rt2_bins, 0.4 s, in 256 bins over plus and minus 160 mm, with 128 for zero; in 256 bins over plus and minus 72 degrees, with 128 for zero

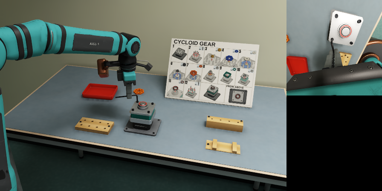R 569 -328 135, 0 0 -100, -95 -31 0, 4. Camera -499 -557 749, 86 14 -49, 15 -99 -1

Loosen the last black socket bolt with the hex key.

0 127 128 128 128 128 133 255
